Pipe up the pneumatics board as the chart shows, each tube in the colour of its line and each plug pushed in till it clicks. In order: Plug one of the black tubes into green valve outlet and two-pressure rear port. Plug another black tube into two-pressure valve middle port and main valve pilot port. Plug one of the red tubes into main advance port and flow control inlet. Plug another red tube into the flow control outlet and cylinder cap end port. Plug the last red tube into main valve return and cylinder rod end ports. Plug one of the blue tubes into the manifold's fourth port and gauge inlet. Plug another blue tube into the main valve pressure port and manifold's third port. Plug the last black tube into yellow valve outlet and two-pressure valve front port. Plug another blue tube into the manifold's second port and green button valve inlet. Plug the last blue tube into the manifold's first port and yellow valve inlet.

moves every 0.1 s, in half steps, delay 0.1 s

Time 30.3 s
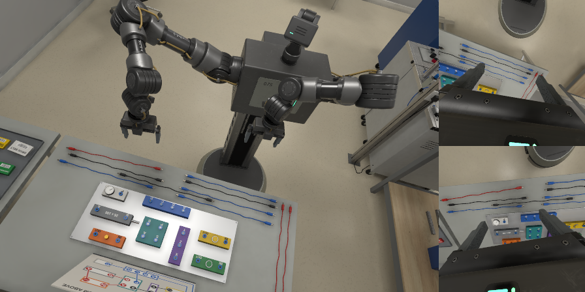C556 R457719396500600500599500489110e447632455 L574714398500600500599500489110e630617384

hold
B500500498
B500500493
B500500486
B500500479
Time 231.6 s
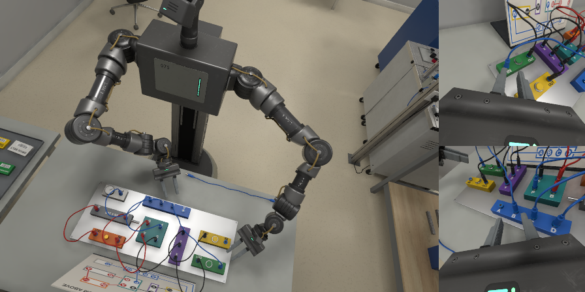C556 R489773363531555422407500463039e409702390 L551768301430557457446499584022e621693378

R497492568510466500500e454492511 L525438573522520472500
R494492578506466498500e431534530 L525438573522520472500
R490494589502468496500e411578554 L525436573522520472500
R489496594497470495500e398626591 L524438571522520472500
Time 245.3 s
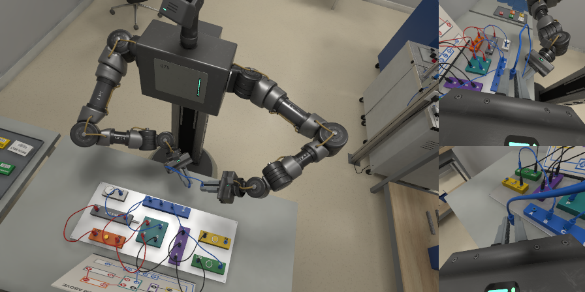C556 R507763368548550428416501445011e404727402 L519733350415550516518500598012e625676380

R494500457500528500500e535502490 L552564428500464500500
R490504458500530500500e536498489 L558562429500462500500
R490506458500530500500e536496489 L560558430500462500500
R490506458500530500500e536494489 L561558427499462498500
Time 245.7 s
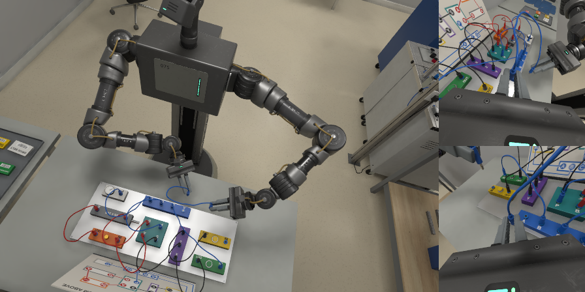C556 R506764360535550421408501460011e409728401 L529744337414550497496499600012e628680383

R488504459500530500500e537498490 L561560427499462498500
R489506464500528500500e535502494 L559560431500462500500
R490508465502526499500e534504496 L557560435500464500500
R491510470500522500500 L548558446500470500500
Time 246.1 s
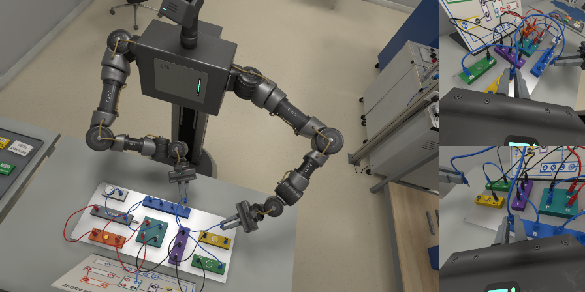C556 R503766351516551415402502482011e418728399 L543759321419551472467499594012e629688386

R494514477500518500500 L535552460499478498500
R495518489 L518544477499488498500
R498518497500504500500 L507536490500494500500
R497514500 L500526497
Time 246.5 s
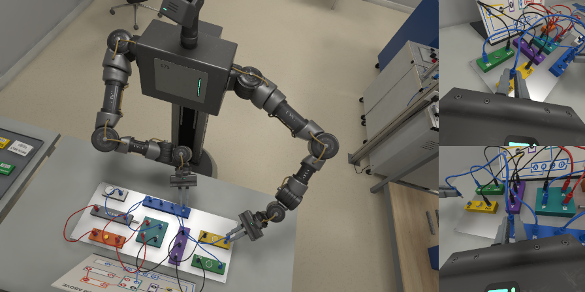C556 R502769348509551414400502491011e422728399 L548768315422551464457500590012e628693385

R500510500 L498516501
L498508501
hold
hold
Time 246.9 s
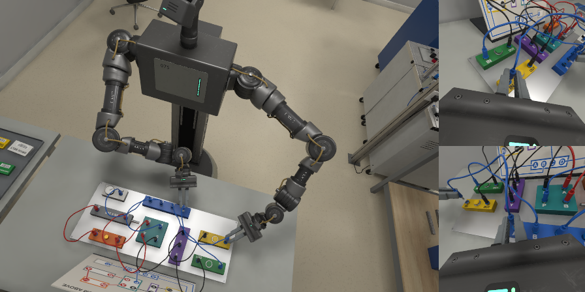C556 R502770348509551414400502491011e422729399 L548771315422551463457499590012e627694384

hold
R498506501500500503500 L500504500499500498500
R498512501 L500510500
R500516500500500503500 L500514500
R500518500 L500514500
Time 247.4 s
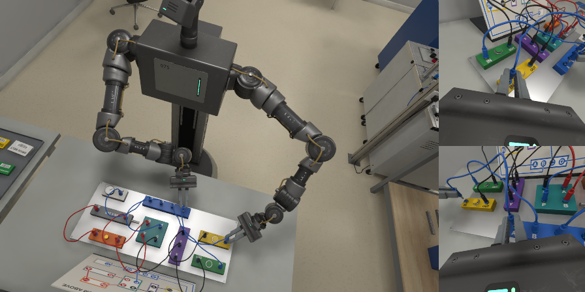C556 R502772348508551414400500491011e423729399 L548772315423552463457500590012e626695384

R501518502 L498514501
R501512502 L498514501
R498508501 L500510500
L500510500
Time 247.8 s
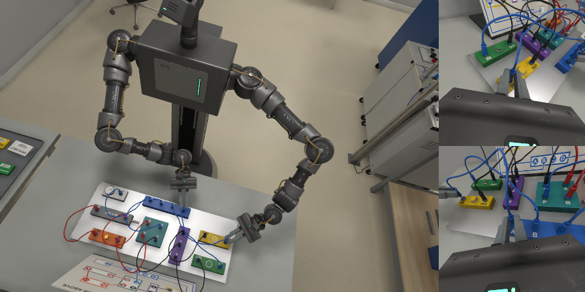C556 R502775348508550414400500491011e424729399 L548775315422551463457500590012e626696383

hold
hold
hold
hold
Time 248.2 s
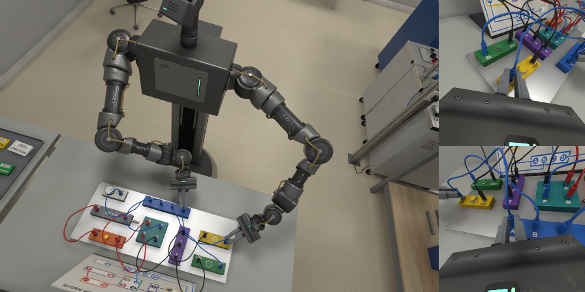C556 R502775348508550414400500491011e424729399 L548775315422551463457500590012e625697383

R498508501 L500508500
R498512501 L500514500
R500518500 L500520500
R500524500 L501524502
R500522500 L500524500
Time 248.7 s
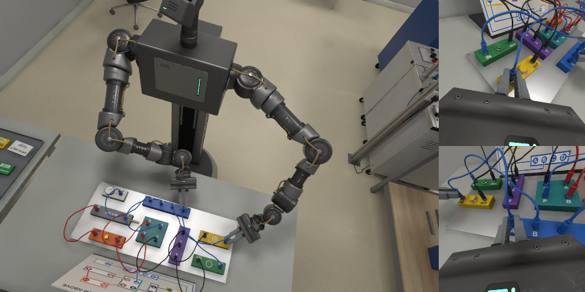C556 R502776348508549413400500491011e425728399 L548776315422550462457501590012e625698383

R500516500
R500510500 L500510500
R500506500 L500506500
R500500500 L500500500
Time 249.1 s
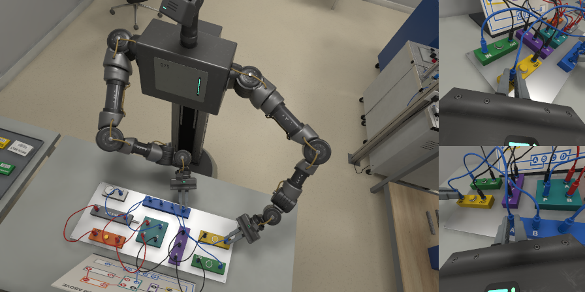C556 R502777348508549413400500491011e425728398 L548777315422550462457501590012e625699383

R500496500 L498496501
L498494501
R500494500
L498494501500500500500
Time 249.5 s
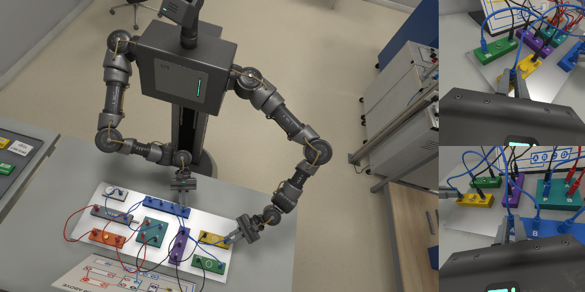C556 R502777348508551415400500491011e424730399 L548777315423552463457500590012e625698383

hold
hold
R500494500497500500514 L500494503498500501515
R500494500497500500513 L500494503498500501513
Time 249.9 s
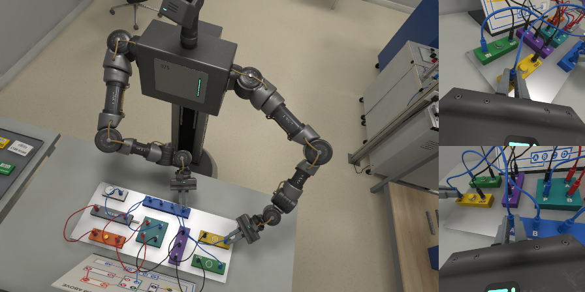C556 R502777348508552415400500491011e423730400 L548777315423552463457500590012e625697383

hold
hold
R498502501
hold
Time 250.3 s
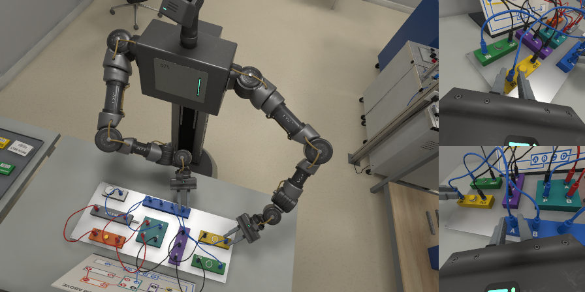C556 R502776348508551414400500491024e424729399 L548776315423552463457500590025e625697383

hold
L500500500
hold
hold
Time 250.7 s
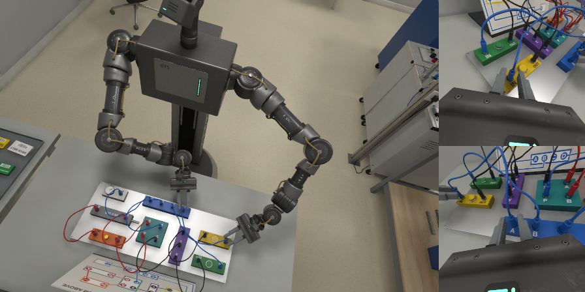C556 R502776348508551414400500491024e424729399 L548776315423552463457500590025e625697383

hold
R500496510 L511496505
R497490524 L520488510
R495482545 L532470517
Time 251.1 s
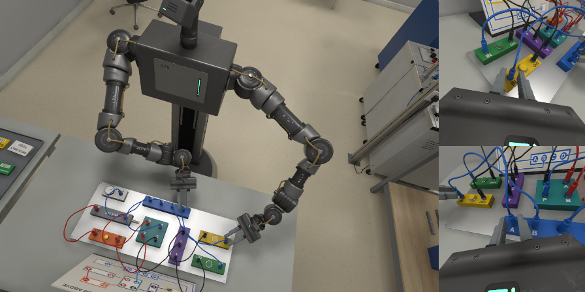C556 R502776349508551414400500491024e424729399 L549776316423552463457500590025e626697384

R494474561 L541452520
R493458562500498500500 L545436522
R491444556500494500500 L546432523
R489436543500488500500e480452480 L546450523
